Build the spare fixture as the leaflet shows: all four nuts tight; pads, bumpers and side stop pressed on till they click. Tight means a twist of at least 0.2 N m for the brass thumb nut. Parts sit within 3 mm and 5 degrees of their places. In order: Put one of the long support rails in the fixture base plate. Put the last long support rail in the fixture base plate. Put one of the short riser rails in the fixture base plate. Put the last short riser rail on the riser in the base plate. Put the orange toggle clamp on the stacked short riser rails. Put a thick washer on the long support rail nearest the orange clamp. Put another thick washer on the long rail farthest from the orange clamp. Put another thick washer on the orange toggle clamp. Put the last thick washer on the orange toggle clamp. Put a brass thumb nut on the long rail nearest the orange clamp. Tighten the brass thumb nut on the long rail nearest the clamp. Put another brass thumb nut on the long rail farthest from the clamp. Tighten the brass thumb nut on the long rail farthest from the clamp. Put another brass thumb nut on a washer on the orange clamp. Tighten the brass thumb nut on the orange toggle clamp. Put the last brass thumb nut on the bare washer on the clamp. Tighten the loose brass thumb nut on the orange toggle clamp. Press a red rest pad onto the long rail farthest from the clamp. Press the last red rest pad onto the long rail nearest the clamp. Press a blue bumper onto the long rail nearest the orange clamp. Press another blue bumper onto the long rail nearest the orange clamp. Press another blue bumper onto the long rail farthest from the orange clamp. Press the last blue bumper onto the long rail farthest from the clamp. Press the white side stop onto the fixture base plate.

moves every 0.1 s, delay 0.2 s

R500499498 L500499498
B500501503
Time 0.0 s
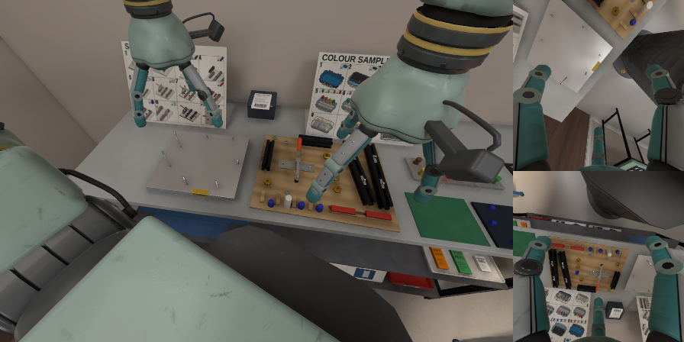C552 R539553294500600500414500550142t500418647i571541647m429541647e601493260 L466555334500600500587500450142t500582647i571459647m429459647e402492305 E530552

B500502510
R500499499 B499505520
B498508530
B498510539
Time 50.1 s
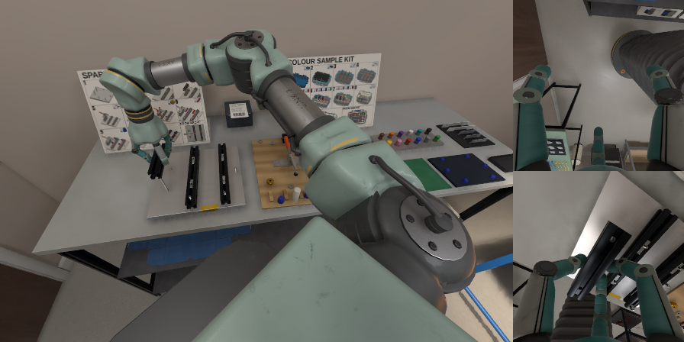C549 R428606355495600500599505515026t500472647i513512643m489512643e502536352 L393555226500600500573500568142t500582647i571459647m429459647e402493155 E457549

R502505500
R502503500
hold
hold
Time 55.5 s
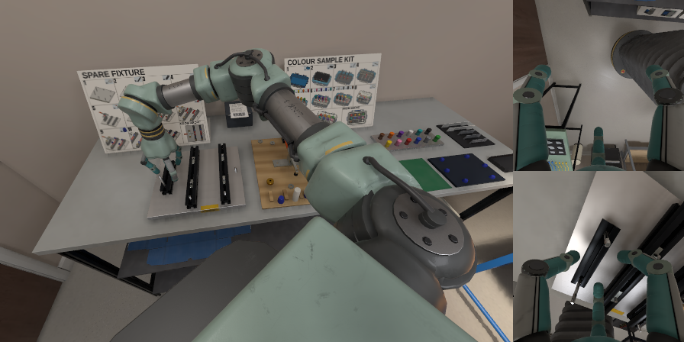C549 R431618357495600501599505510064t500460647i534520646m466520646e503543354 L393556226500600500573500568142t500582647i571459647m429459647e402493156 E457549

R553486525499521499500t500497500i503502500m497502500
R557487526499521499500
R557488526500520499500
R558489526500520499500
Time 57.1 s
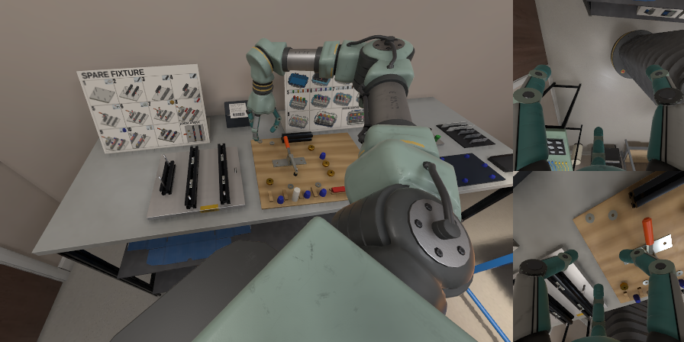C549 R511607396499600502561502421070t500457647i537522646m463522646e572540355 L393555226500600500573500568142t500582647i571459647m429459647e401493156 E457549

R555505526500520500500
R552508524500520499500
R548510522500519499500
R539513517500517499500
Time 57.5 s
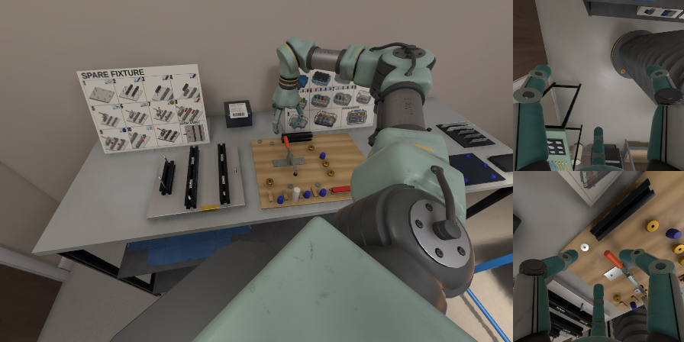C549 R529608404499600500542501409070t500457647i537522646m463522646e578542353 L393555226500600500573500568142t500582647i571459647m429459647e401493156 E457549

R530515513500515500500
R519516508500512500500e497504502
R511514504500509500500
R504508501
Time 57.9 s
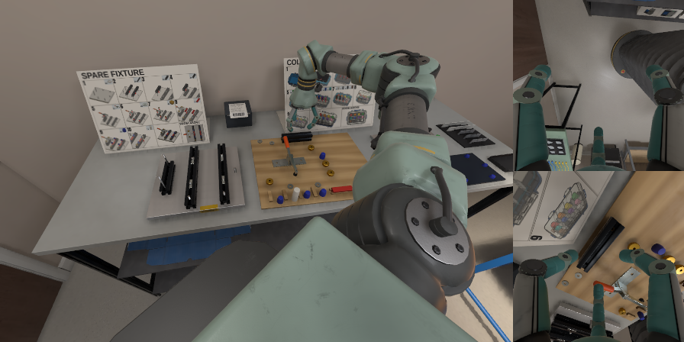C549 R545614412500600500519500402070t500457647i537522646m463522646e580546351 L393555226500600500573500568142t500582647i571459647m429459647e401493156 E457549

hold
hold
hold
hold
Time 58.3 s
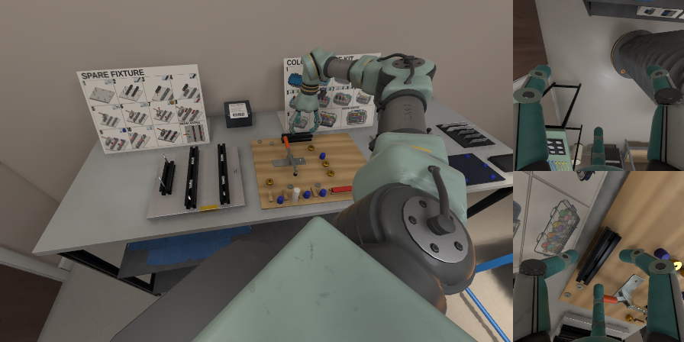C549 R547618413500600500513500401070t500457647i537522646m463522646e580546352 L393556226500600500573500568142t500582647i571459647m429459647e401493156 E457549

hold
R499498498
hold
R499498498
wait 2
R499505497
R499512497
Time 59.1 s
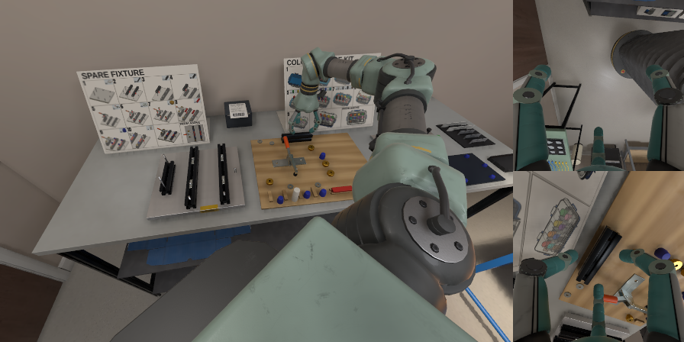C549 R547618413500600500513500401070t500457647i537522646m463522646e580546352 L393555226500600500573500568142t500582647i571459647m429459647e401493156 E457549

R500519497
R500521497501501500500
R500519497
R500515498
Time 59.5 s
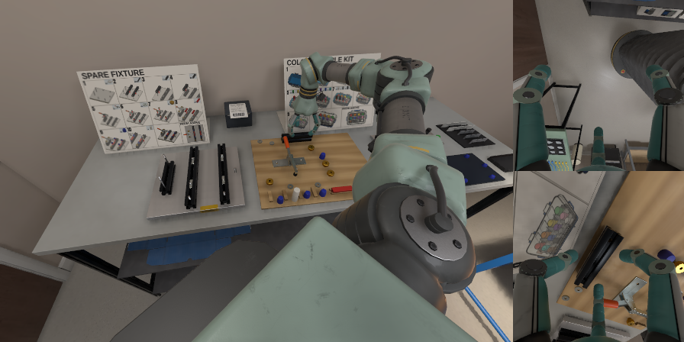C549 R547622413500600500513500401070t500457647i537522646m463522646e580548352 L393555226500600500573500568142t500582647i571459647m429459647e401493156 E457549

R500509499500500500500
R500505499
hold
hold
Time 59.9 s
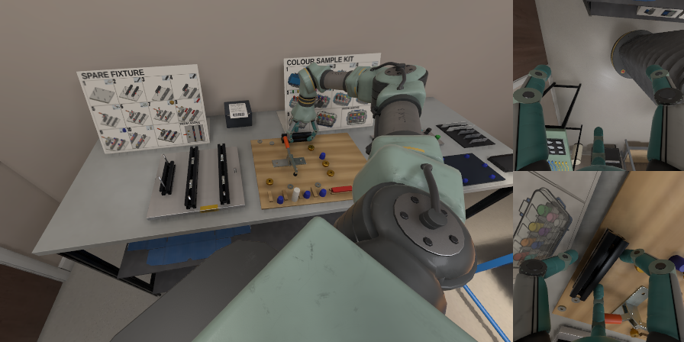C549 R547629412500600500512500401070t500457647i537522646m463522646e579550352 L393555226500600500573500568142t500582647i571459647m429459647e401493156 E457549

hold
Rt500505500i496498500m504498500
hold
Rt500505500i496498500m504497500
Rt500505500i496497500m504497500
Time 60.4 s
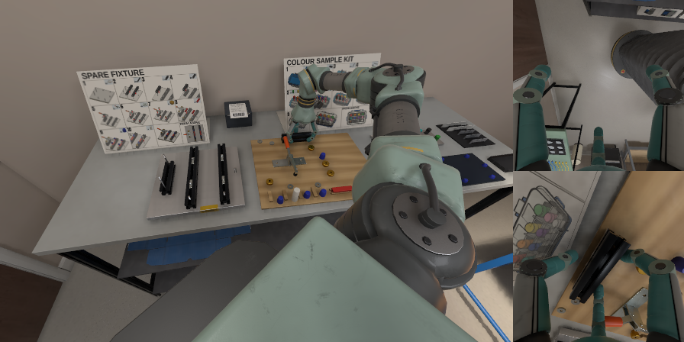C549 R547629413500600500512500401068t500459647i537521646m463521646e579550352 L393555226500600500573500568142t500582647i571459647m429459647e401493156 E457549

Rt500505500i496497500m504497500
Rt500505500i496497500m504498500
Rt500505500i496498500m504498500
Rt500505500i496498500m504498500
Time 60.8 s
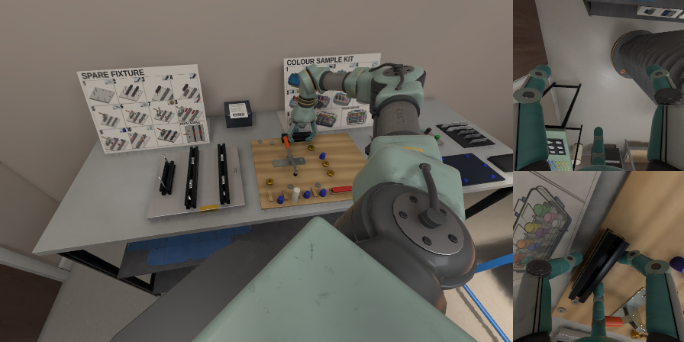C549 R547629413500600500512500401054t500466647i531518646m469518646e579550352 L393555226500600500573500568142t500582647i571459647m429459647e401493156 E457549

Rt500505500i496498500m504497500
Rt500505500i496498500m504497500
Rt500501500i496497500m504497500
Ri501500500m504497500
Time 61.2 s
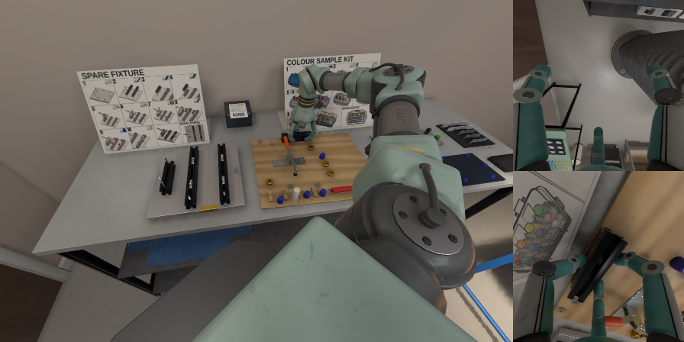C549 R547629413500600500512500401045t500472647i527516646m473516647e579550352 L393555226500600500573500568142t500582647i571459647m429459647e401493156 E457549

Rm505497500
Rm505496500
Rm505496499
Rm506495499
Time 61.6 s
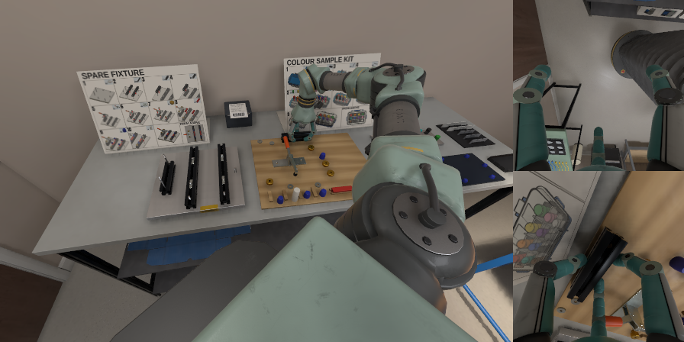C549 R547629413500600500512500401043t500471647i526516647m476515647e579550352 L393556226500600500573500568142t500582647i571459647m429459647e401493156 E457549

Rt500507498i494496498m506495497
Rt500513495i487492495m512491494
R500497498t500517493i482489493m516489491
R500495498t500517493i488491494m513488492
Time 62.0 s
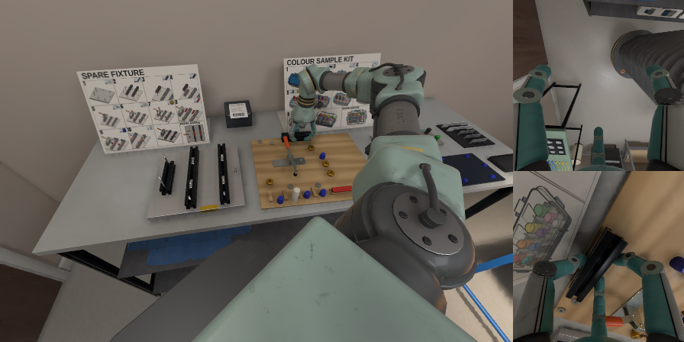C549 R547629413500600500512500401038t500472647i524515646m481513647e579550352 L393555226500600500573500568142t500582647i571459647m429459647e401493156 E457549

R500490498t500516494i491492495m511489493
R500485498i496492497m506489495
R499481499i497492498m504489496
R499479499
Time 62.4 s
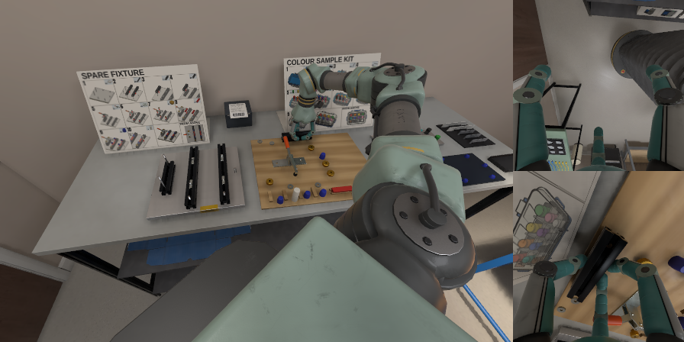C549 R547627412500600500512500401026t500473647i514513642m490513643e580549352 L393555226500600500573500568142t500582647i571459647m429459647e401493156 E457549

R500479499
R500483498i498491498m504487496
R500488498
R500493499
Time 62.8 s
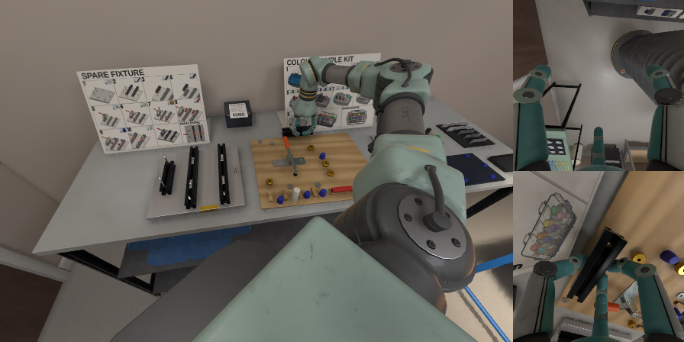C549 R547621412500600500512500401026t500472647i514513643m490513643e581547351 L393555226500600500573500568142t500582647i571459647m429459647e401493156 E457549

R500496499i498491497m503487496
hold
Ri498490497m502486496
hold
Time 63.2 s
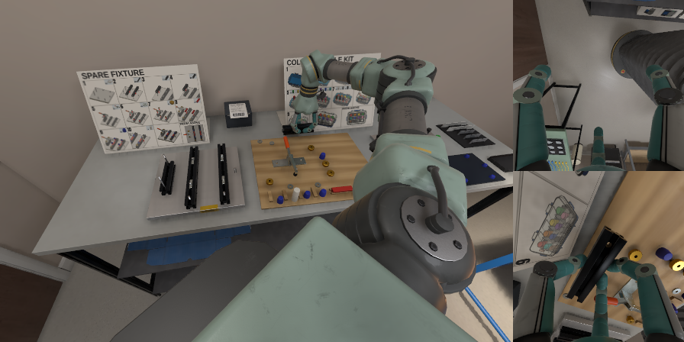C549 R547619412500600500512500401026t500472647i514512643m490513643e581547351 L393555226500600500573500568142t500582647i571459647m429459647e401493156 E457549

R498493497500498500500
R494485495500494500500
R486478491501490500500t500517493i499490498m501486497
R475474486501485500500
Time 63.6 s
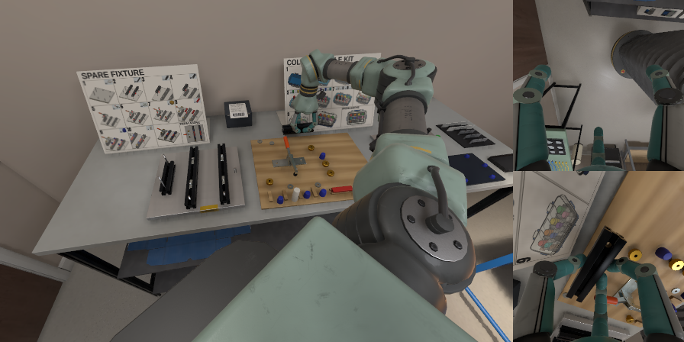C549 R546617412500600500515500401026t500472647i514512643m489512643e581546351 L393555226500600500573500568142t500582647i571459647m429459647e401493156 E457549

R463474481501482500500
R454476477501480500500t500518493i501491498
R448480474500480501500
R445483473500480501500e478488509
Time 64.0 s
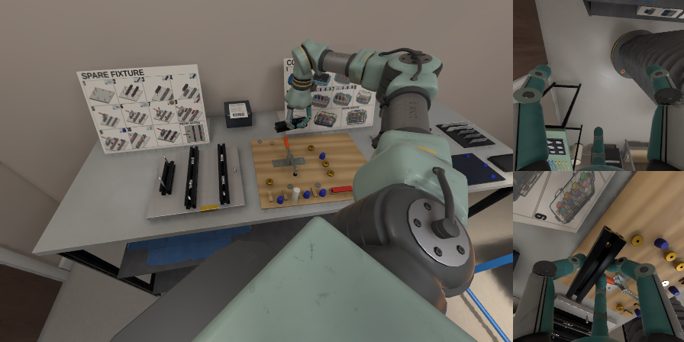C549 R536610407500600501532501405026t500471647i514511643m489511644e580544351 L393555226500600500573500568142t500582647i571459647m429459647e401493156 E457549

R443485473500480501500e473486510
R444486473500481501500m500486497
R444488472500481501500
R444490472500481501500i502491499
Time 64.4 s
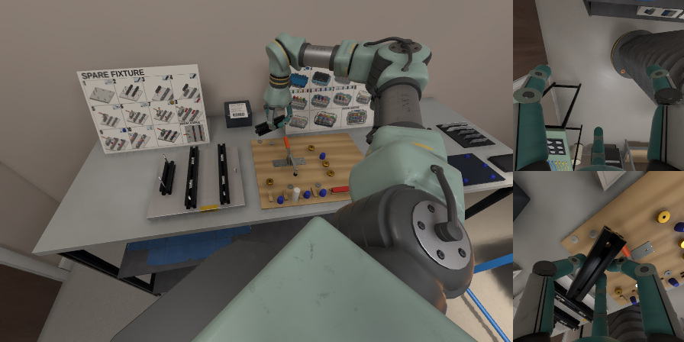C549 R513604397499600501558502418026t500471647i514511643m489511644e571538355 L393555226500600500573500568142t500582647i571459647m429459647e401493156 E457549

R443492472500481501500
R442492472500482501500
R442493472500481501500
R443493472500481501500
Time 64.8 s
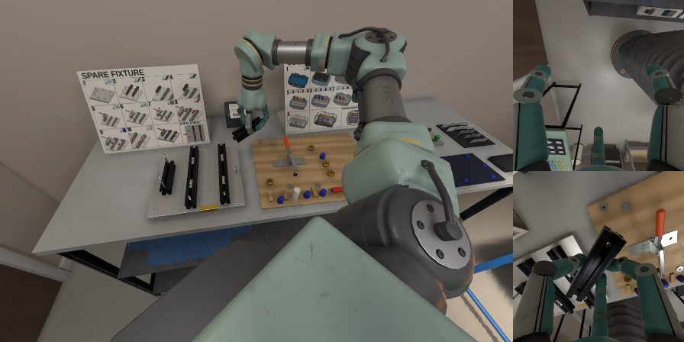C549 R495601388498600501574502432026t500471647i515511643m489511644e562536357 L393555226500600500573500568142t500582647i571459647m429459647e401493156 E457549

R444495472500481501500i502490499m499487497
R443495472500482502500
R443496472500481502500
R443497472500481502500
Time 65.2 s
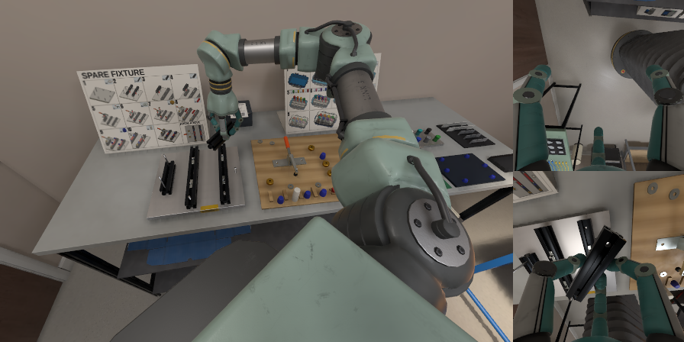C549 R471599377497600500589503454027t500471647i515511643m489511644e542533360 L393556226500600500573500568142t500582647i571459647m429459647e401493156 E457549

R443499473500480501500
R443501473500480501500
R446502474500480501500
R451503475500481501500
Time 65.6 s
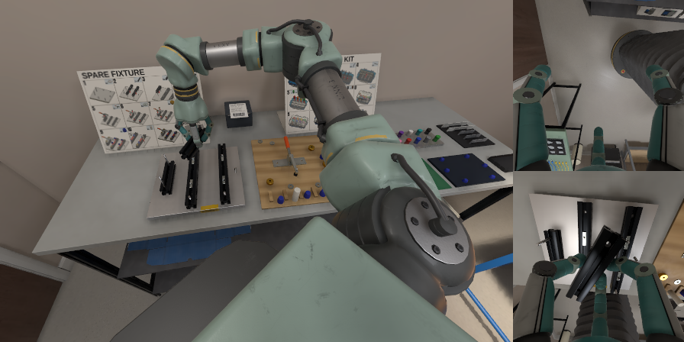C549 R453599369496600499597504475027t500471647i515511643m489511644e528533359 L393556226500600500573500568142t500582647i571459647m429459647e401493156 E457549

R458504479500482502500
R464506482500484502500
R473508487500486501500t500519492i502490498
R482509491500488501500
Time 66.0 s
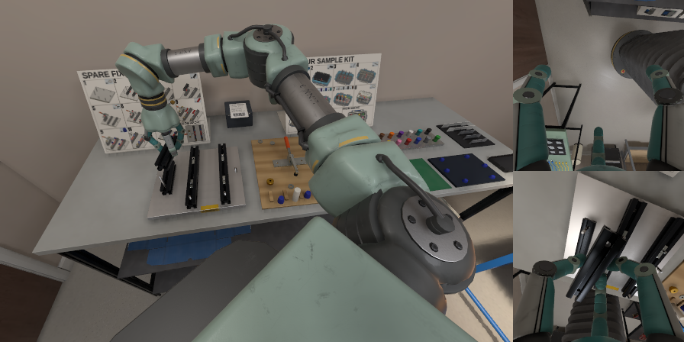C549 R433601359495600498600505501027t500471647i515511644m489511644e507534354 L393556226500600500573500568142t500582647i571459647m429459647e402493156 E457549

R491507496500491501500
R497504498
hold
hold
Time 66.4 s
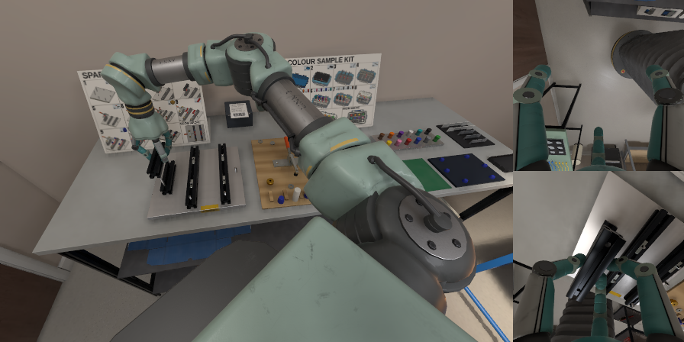C549 R428605357495600497599505513027t500471647i515511643m489511644e501537352 L393556226500600500573500568142t500582647i571459647m429459647e402493156 E457549

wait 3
R502498500
R503499501
R504499501
hold
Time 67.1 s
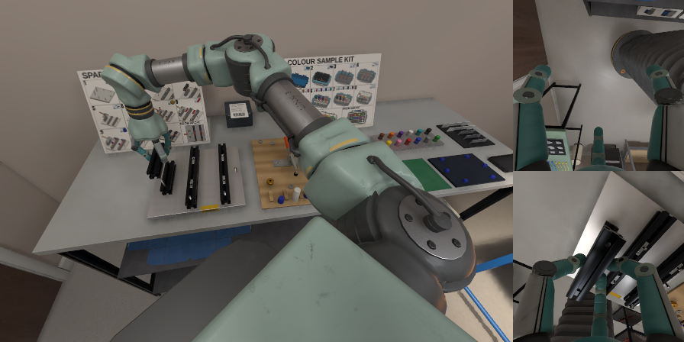C549 R428605357495600497599506513027t500471647i515511643m489511644e501537352 L393556226500600500573500568142t500582647i571459647m429459647e402493156 E457549

hold
hold
R502499500499500500500
R502500501
R503501501
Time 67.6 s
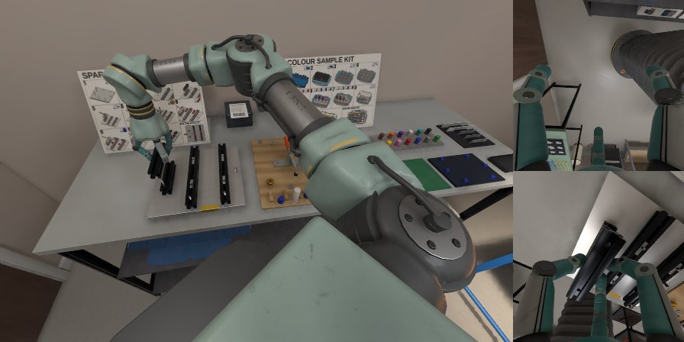C549 R428605357495600497599506513027t500471647i515511643m489511644e501537352 L393556226500600500573500568142t500582647i571459647m429459647e402493155 E457549

R502502501
R502504500
R502505500
R502505499
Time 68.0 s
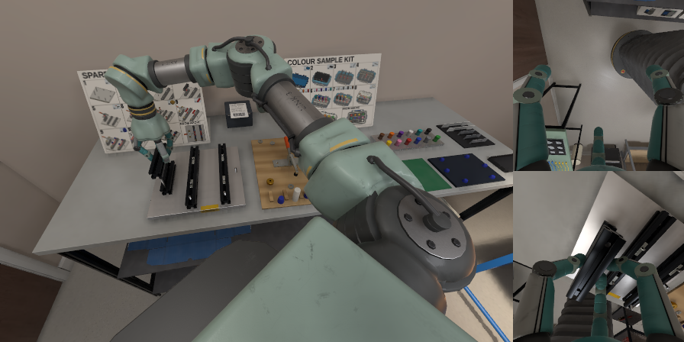C549 R428606358495600496599506513027t500471647i515511643m489511644e502537352 L393556226500600500573500568142t500582647i571459647m429459647e402493155 E457549

R502504500
hold
R502500500
hold
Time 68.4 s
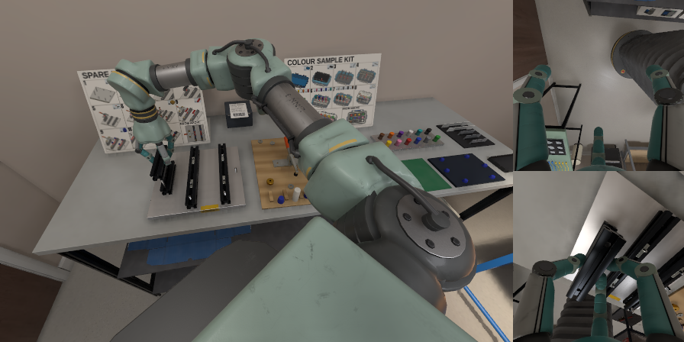C549 R429608358495600496599506513027t500471647i515511643m489511644e502539353 L393556226500600500573500568142t500582647i571459647m429459647e402493156 E457549

hold
R501494500
R501491500
R501491499502500500500
R502495499503499500500
R502498498503499500500
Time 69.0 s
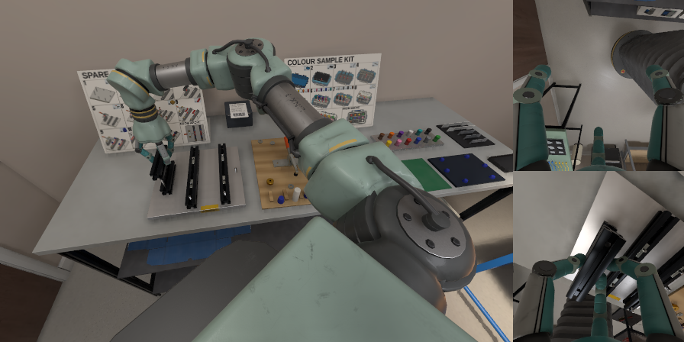C549 R429607358495600496599506513027t500471647i515511643m489511644e502538352 L393556226500600500573500568142t500582647i571459647m429459647e402493156 E457549

hold
R502501499
R502503500
R502505500
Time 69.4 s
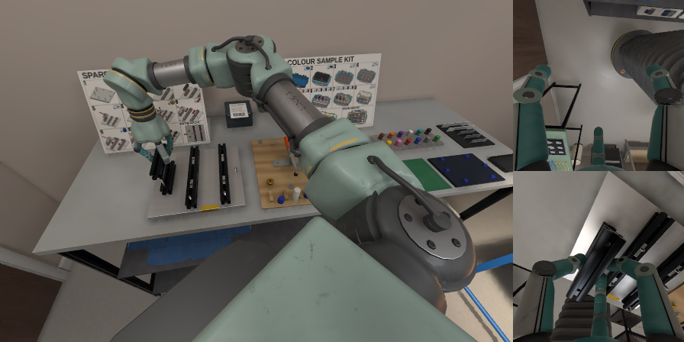C549 R429606357495600499599505514027t500471647i515511643m489511644e502537352 L393556226500600500573500568142t500582647i571459647m429459647e402493156 E457549

R502504500
R502503500
hold
hold
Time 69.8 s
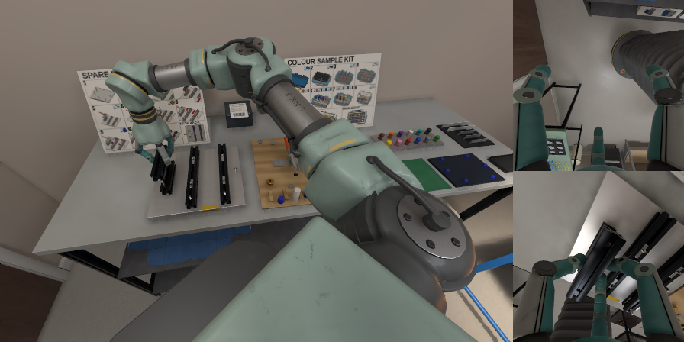C549 R429608358495600499599505514027t500471647i515511643m489511644e502538352 L393556226500600500573500568142t500582647i571459647m429459647e402493155 E457549

hold
R501505500498501501500
R501512500496501501500
R502520500
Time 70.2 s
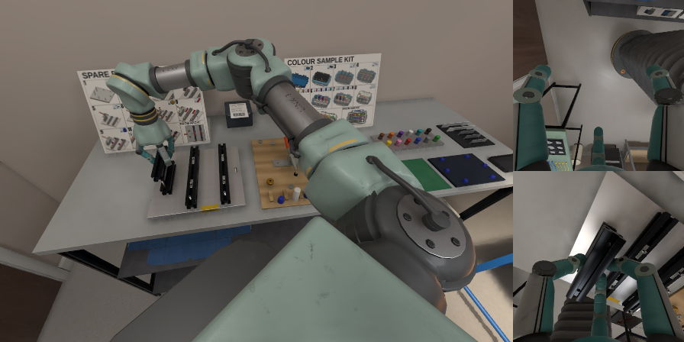C549 R429609358495600499599505514027t500471647i515511643m489511644e502539353 L393556226500600500573500568142t500582647i571459647m429459647e402493156 E457549

R502522500
R502520500
R501514499
R501507499
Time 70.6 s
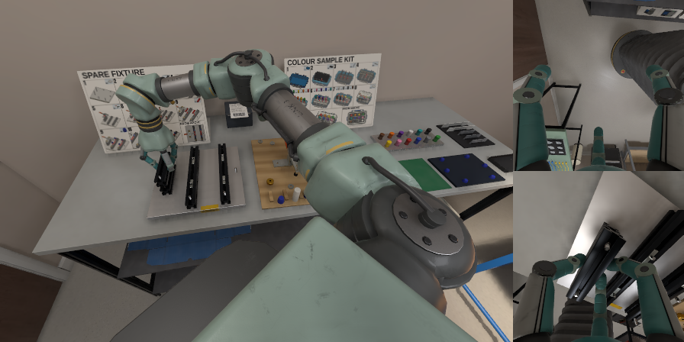C549 R429616358494600496599506513027t500471647i515511643m489511644e501543353 L393556226500600500573500568142t500582647i571459647m429459647e402493155 E457549

Rt500515494i499496499m501494498
Rt500505499i500497500m500497500
Rt500499500i501500500m499500500
Rt500498500i503500500m498500500
Rt500497499i504501500m496501500
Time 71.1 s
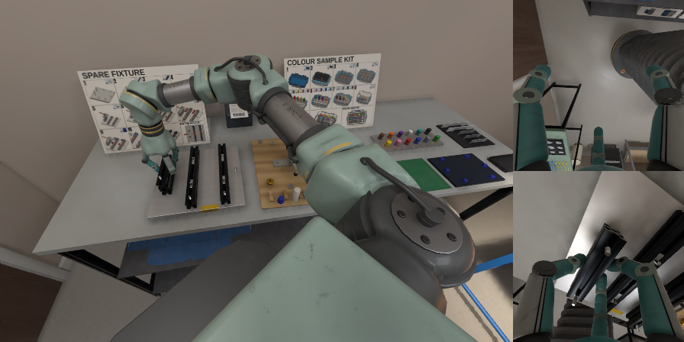C549 R428619358494600496599506513028t500470647i515512643m489512644e501546353 L393556226500600500573500568142t500582647i571459647m429459647e402493156 E457549

Rt500496500i505502501m495502501
Rt500488500i515507503m480508502
Rt500492500i514507503m481507502
Rt500497500i512505502
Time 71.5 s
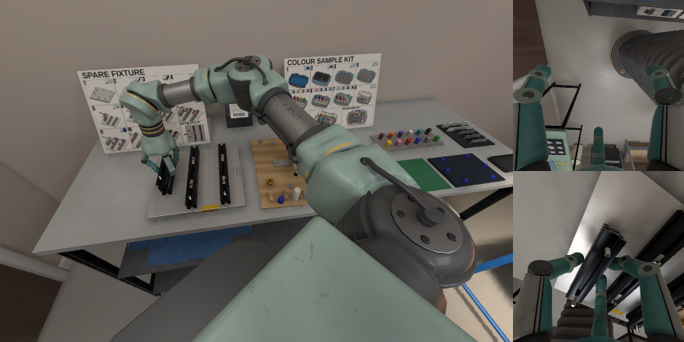C549 R429619358494600496599506513037t500466647i520514644m484514644e501546353 L393556226500600500573500568142t500582647i571459647m429459647e402493156 E457549

Rm493502501
hold
R501496500
R501493500m499500500
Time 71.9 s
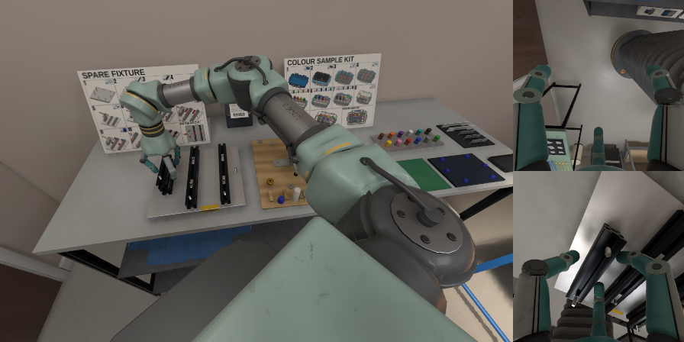C549 R429619357494600496599506513063t500460647i533519646m467520647e501546353 L393556226500600500573500568142t500582647i571459647m429459647e402493156 E457549

R501487500
R502484500i501500500
R502484500
R502487499
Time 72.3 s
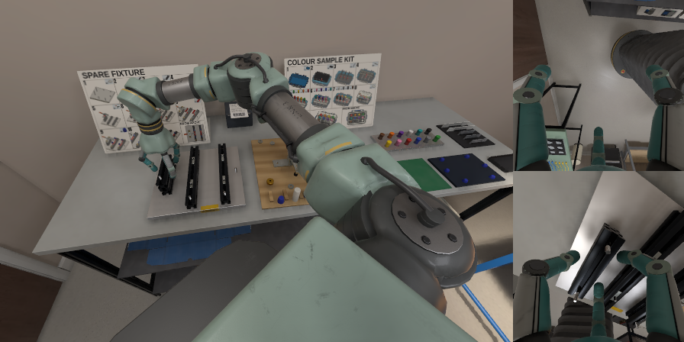C549 R428616358494600496599506513063t500460647i534520646m466520647e501544353 L393556226500600500573500568142t500582647i571459647m429459647e402493156 E457549

R502491499
R501495500
hold
hold
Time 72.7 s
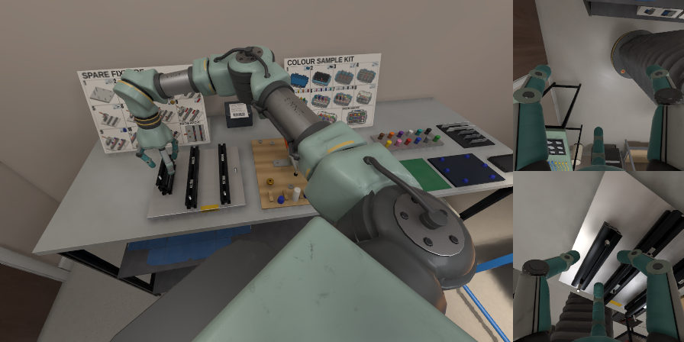C549 R429613358494600496599506513064t500460647i534520646m466520647e502542353 L393556226500600500573500568142t500582647i571459647m429459647e402493156 E457549

hold
R508493501
R516487502
R529484505501500500500
R540486506501500499500t500505499i497498500m503498500
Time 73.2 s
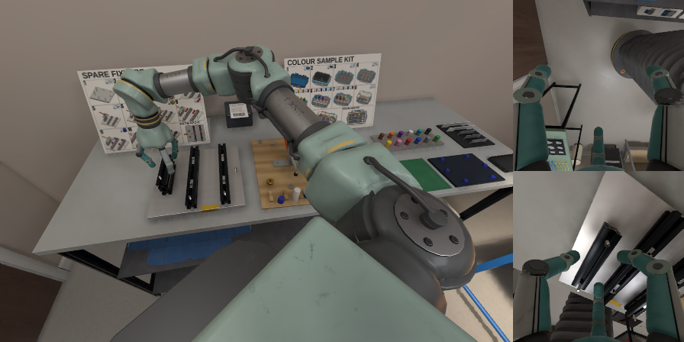C549 R430612358494600496599506513064t500460647i534520646m466520647e504540354 L393556226500600500573500568142t500582647i571459647m429459647e402493156 E457549

R551488509t500506499i496498500m504497500
R558490510500500499500t500506500i496498500m504497500
R561492512500500499500t500504500i496498500m504497500
R562494512i496498499m504498499
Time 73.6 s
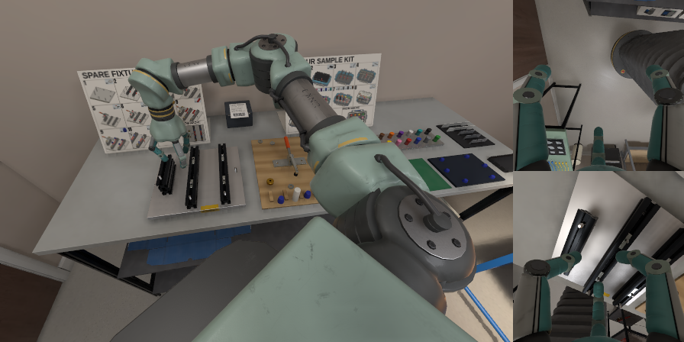C549 R442607360495600497599505514058t500464646i532518646m468519647e515537357 L393556226500600500573500568142t500582647i571459647m429459647e402493156 E457549

R562495513500500499500t500510497i487493496m513493496
R562497512500500498500t500502499i498499499m503498499
R562498512t500498501i502501502m498501502
R562499512501500498500m495503502e552499495
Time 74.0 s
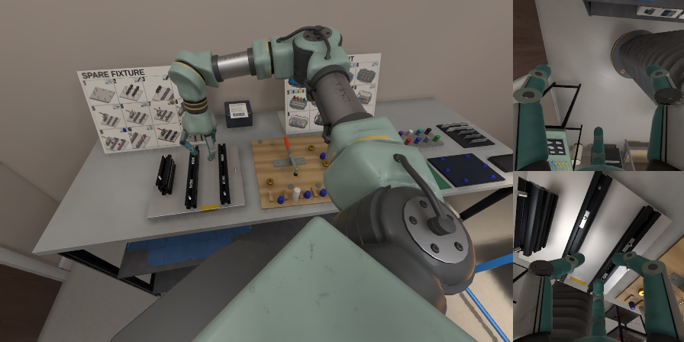C549 R464605365495600497599505513043t500470646i526515645m474515645e536535360 L393556226500600500573500568142t500582647i571459647m429459647e401493155 E457549

R562499512m497502501e553500492
R562500513e552502489
R563502513
R563503512501500499500
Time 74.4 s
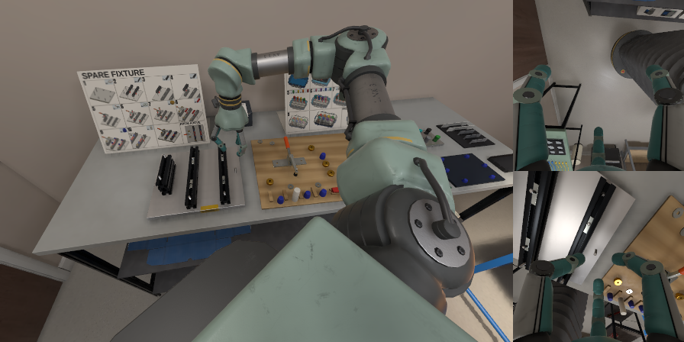C549 R486605370497600498599503513047t500469647i527516647m473516647e557535359 L393556226500600500573500568142t500582647i571459647m429459647e401493156 E457549

R561503511501500498500
R559505511
R554507510
R550508509
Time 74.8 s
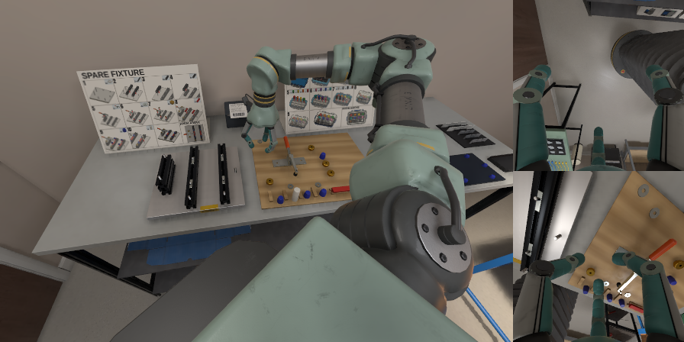C549 R512607375498600499599502514048t500468647i528516647m473516647e581540351 L393555226500600500573500568142t500582647i571459647m429459647e401493156 E457549

R542509508501500499500
R534510507
R524511504501500498500
R515511502
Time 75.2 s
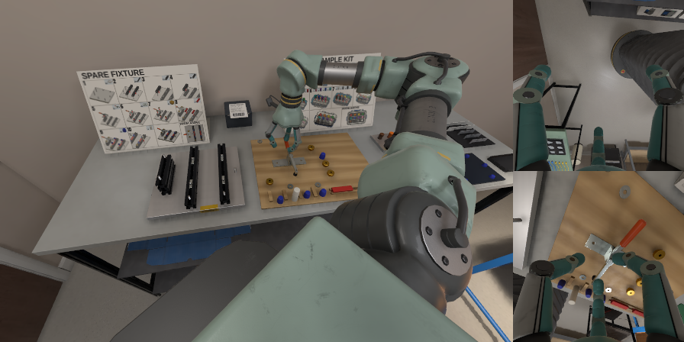C549 R527610378498600499599502514048t500468647i528516647m473516647e590544346 L393555226500600500573500568142t500582647i571459647m429459647e401493156 E457549

R507507500
hold
R501499499
hold
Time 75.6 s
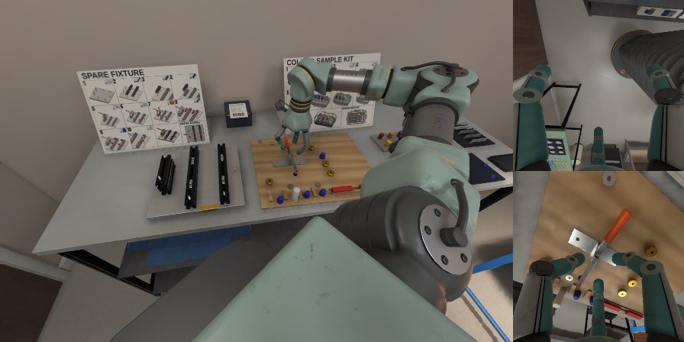C549 R534614380500600500599500514048t500468647i528516647m473516647e594547343 L393555226500600500573500568142t500582647i571459647m429459647e401493156 E457549

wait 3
R499498498
R498498498
hold
hold
